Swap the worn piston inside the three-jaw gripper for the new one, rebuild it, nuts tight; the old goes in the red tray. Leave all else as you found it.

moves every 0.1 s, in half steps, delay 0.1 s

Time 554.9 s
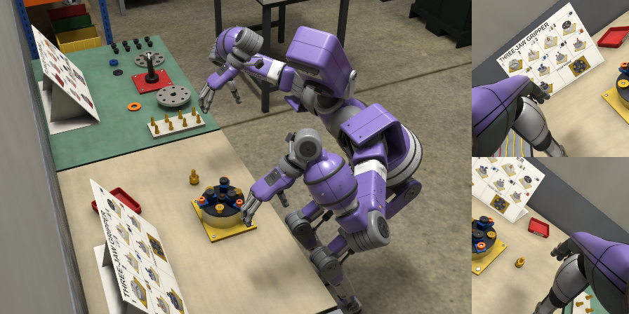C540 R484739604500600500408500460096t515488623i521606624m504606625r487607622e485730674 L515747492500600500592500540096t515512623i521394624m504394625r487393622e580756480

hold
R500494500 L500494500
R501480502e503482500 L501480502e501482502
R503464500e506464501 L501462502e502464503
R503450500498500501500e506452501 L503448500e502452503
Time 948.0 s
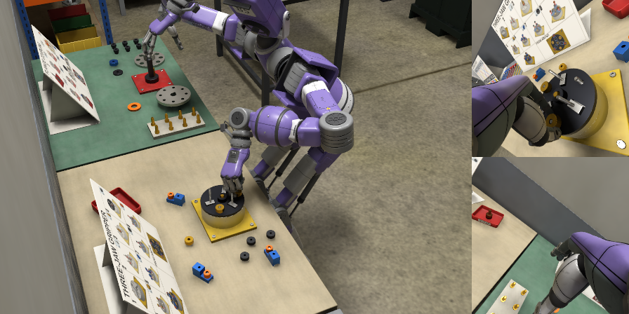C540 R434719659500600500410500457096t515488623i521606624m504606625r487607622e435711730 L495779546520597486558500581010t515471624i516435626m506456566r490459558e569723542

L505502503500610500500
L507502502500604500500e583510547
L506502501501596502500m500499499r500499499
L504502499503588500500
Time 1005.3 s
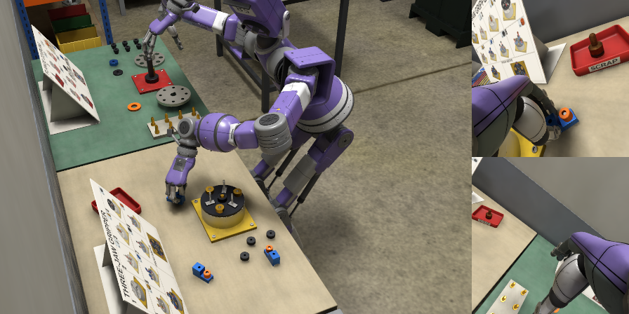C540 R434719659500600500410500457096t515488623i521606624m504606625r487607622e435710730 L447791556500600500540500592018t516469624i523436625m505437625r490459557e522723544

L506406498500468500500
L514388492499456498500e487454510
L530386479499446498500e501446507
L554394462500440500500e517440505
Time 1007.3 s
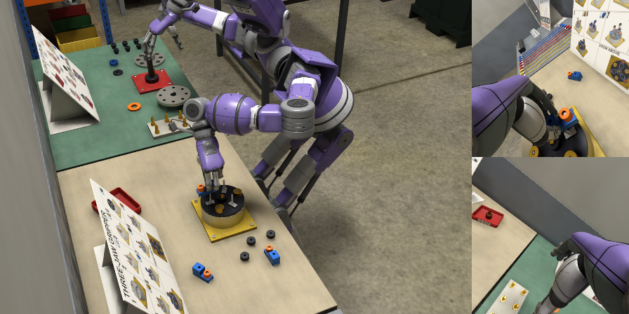C540 R434719659500600500410500457096t515488623i521606624m504606625r487607622e435710730 L475763537500600500463500593018t515469624i523437625m505437625r490457556e538709542

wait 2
L499502498
L499504496
L499506496
L499506498
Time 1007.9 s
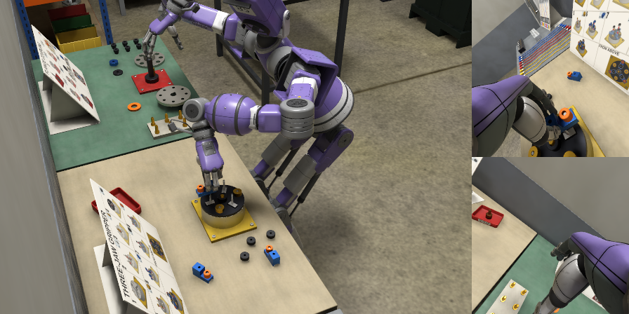C540 R434719659500600500410500457096t515488623i521606624m504606625r487607622e435710730 L475764537500600500463500593018t515469624i523437625m505437625r490457556e537709542

L500508500
L500510500
L502512499
L499512498
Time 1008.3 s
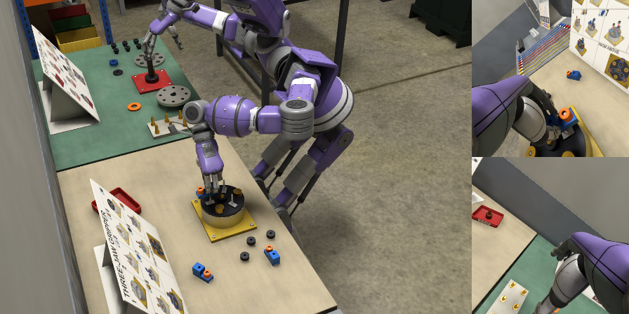C540 R434719659500600500410500457096t515488623i521606624m504606625r487607622e435710730 L475766537500600500463500593018t515469624i523437625m505437625r490457556e537710542

L500512500
L500512500
L500512500
L500512500
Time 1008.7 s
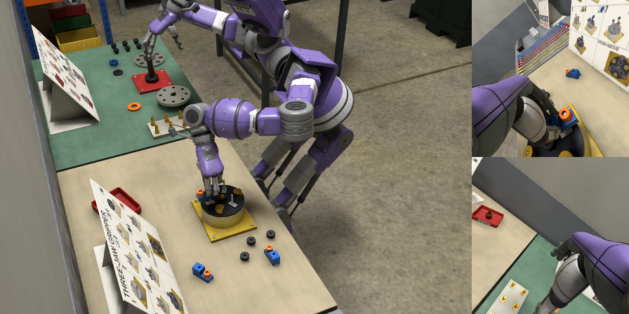C540 R434719659500600500410500457096t515488623i521606624m504606625r487607622e435710730 L475768536500600500463500593018t515469624i523437625m505437625r490457556e537711541

L500512500
L500512500
L500512500
L500512500
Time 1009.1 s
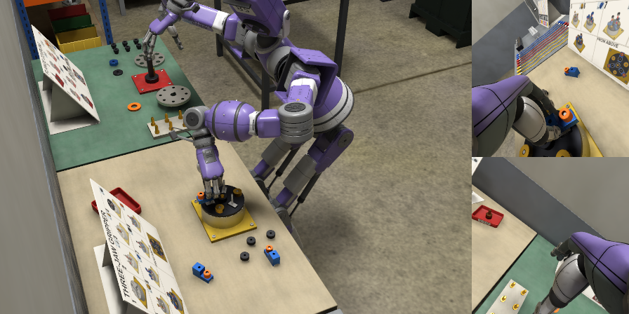C540 R434719659500600500410500457096t515488623i521606624m504606625r487607622e435710730 L475771536500600500463500593018t515469624i523437625m505437625r490457556e537712541

L500512500
L500512500
L500510500
L500510500
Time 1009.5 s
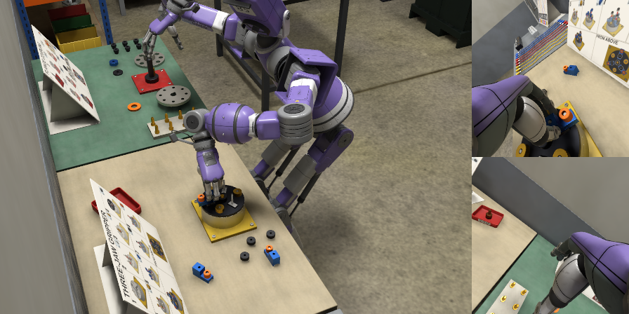C540 R434719659500600500410500457096t515488623i521606624m504606625r487607622e435710730 L475773537500600500463500593018t515469624i523437625m505437625r490457556e537713541

L500512500
L500512500
L500512500e494496502
L500508500
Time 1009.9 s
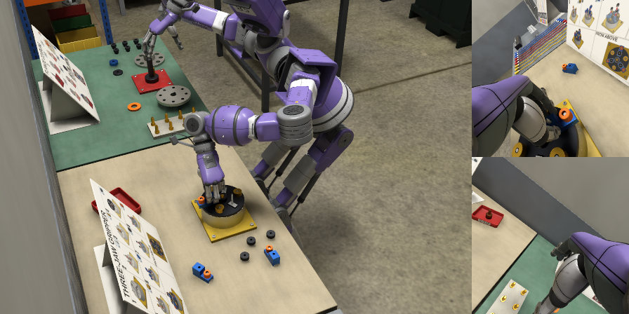C540 R434719659500600500410500457096t515488623i521606624m504606625r487607622e435710730 L475776537500600500463500593018t515469624i523437625m505437625r490457556e536714541

L500504500
hold
hold
L500502500500496500500
L500502500500494500500
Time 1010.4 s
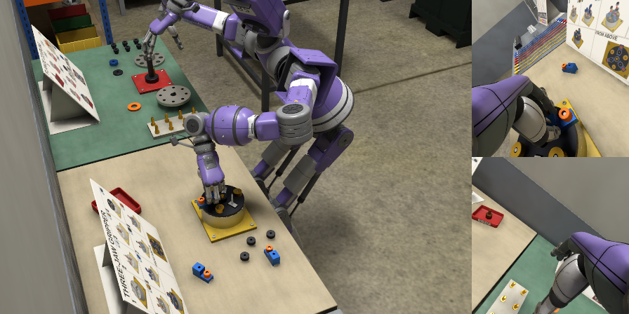C540 R434719659500600500410500457096t515488623i521606624m504606625r487607622e435710730 L475776537500600500463500593018t515469624i523437625m505437625r490457556e536713541

L500502500500500500500
L500502500502510499500
L500502500502506499500
L500502500500498500500
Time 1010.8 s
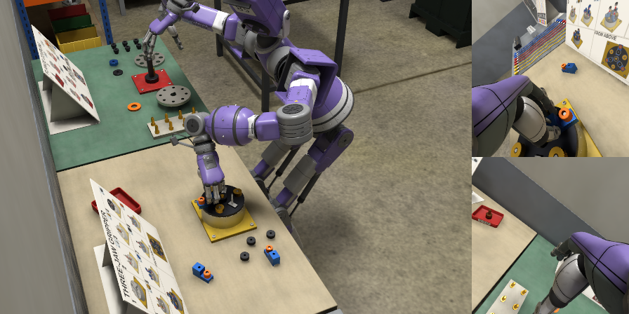C540 R434719659500600500410500457096t515488623i521606624m504606625r487607622e435710730 L475776537500600500465500593018t515469624i523437625m505437625r490457556e536713541

hold
L500504500500498500500
hold
hold
L500500500
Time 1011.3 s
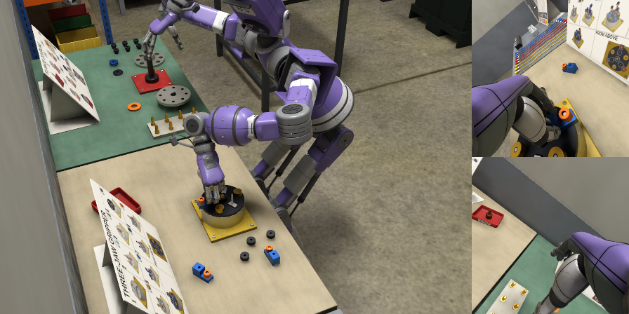C540 R434719659500600500410500457096t515488623i521606624m504606625r487607622e435710730 L475776537500600500462500593018t515469624i523437625m505437625r490457556e536713541

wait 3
Lt501486496i499508498m500507498
L499502498t500498500i500501500m500501500
Lt500501500i500499500m500499500
Lt500501500i500498500m500498500
Lt500501500i500498500m500498500
L500502500t500502500i500497500m500497500
Lt500507500i500494500m500494500r500501503
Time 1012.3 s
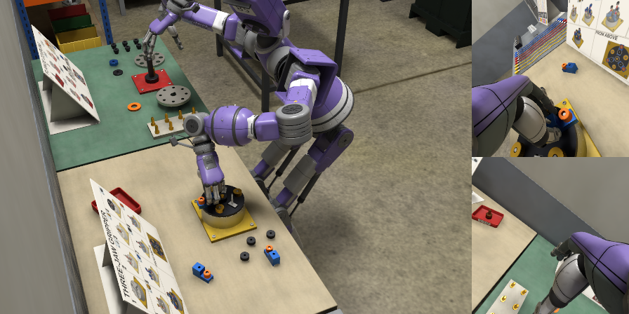C540 R434719659500600500410500457096t515488623i521606624m504606625r487607622e435710730 L474776536500600500462500593022t515472624i523435625m505435625r490457556e536714541

Lt500506500r500502506
Lm501497500r500503507
Li501499500m501499500r500501505
Lr500501504
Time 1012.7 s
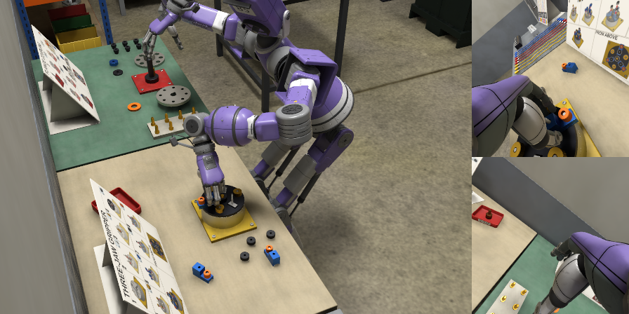C540 R434719659500600500410500457096t515488623i521606624m504606625r487607622e435710730 L474777537500600500462500593034t514478624i523429625m506429625r490459561e536714541

L500498500
L500490500r500500502
L500474500
L500460497500502500500
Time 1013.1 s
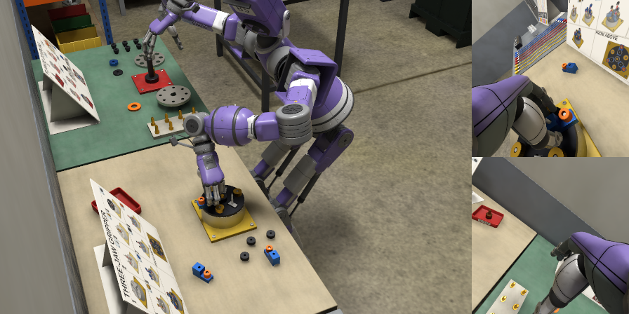C540 R434719659500600500410500457096t515488623i521606624m504606625r487607622e435710730 L474776536500600500462500593035t514478624i524429625m506429625r490460565e536713541

L499450488500506500500
L497454467500516500500
L491468431500530500500
L488484400500542500500e545502495
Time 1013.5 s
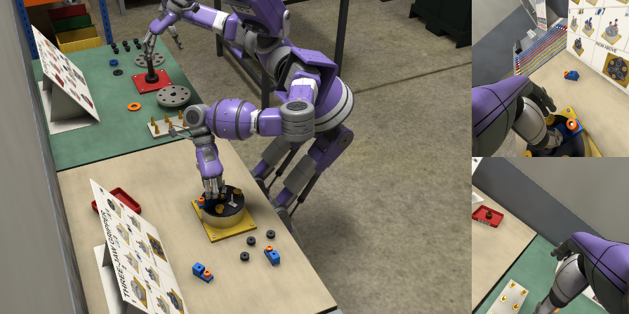C540 R434719659500600500410500457096t515488623i521606624m504606625r487607622e435710730 L474767534500600500467500595035t514478624i524429625m506429625r490460566e539711541

L488496387500552500500e548506496
L488502385500560500500
L490506383498564501500
L490514383500564503500
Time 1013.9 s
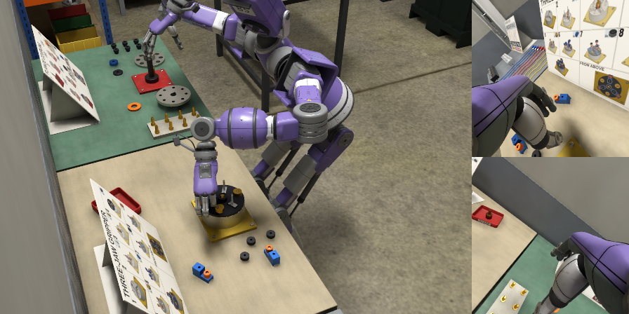C540 R434719659500600500410500457096t515488623i521606624m504606625r487607622e435710730 L472765512501600501502499600035t514478624i524429625m506429625r490460566e548713540

L489530386500562503500
L489550399497558502500
L492572428497548502500
L495580455497536502500e486522495
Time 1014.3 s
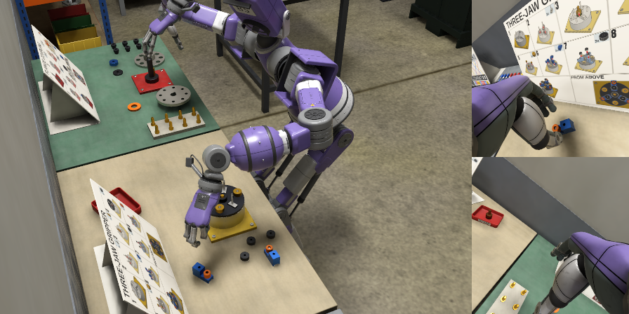C540 R434719659500600500410500457096t515488623i521606624m504606625r487607622e435710730 L469771489501600501544499590035t514478624i524429625m506429625r490460566e550717540

L498572478498522501500
L498550494500510503500
hold
hold
